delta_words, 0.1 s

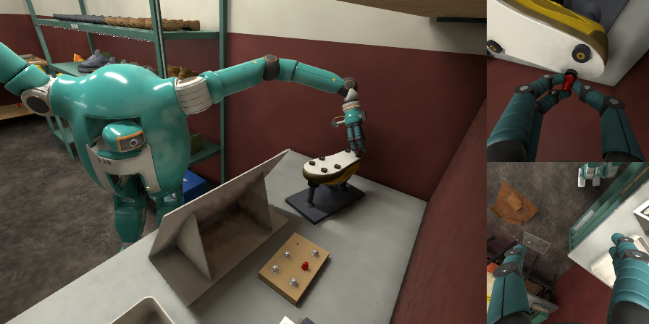R -673 132 438, 0 100 0, 100 0 7, 126, tips 0 -75 146, 12 74 147, -12 74 147. L 441 398 787, 21 81 -55, 68 28 68, 4, tips 0 14 145, 12 -12 147, -12 -1 144. Base. Camera 600, 2 51 86, 100 -4 0

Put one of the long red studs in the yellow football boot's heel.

R right 0 L left 2 down 1 away 2 close 4t500494497i500509497m500502499
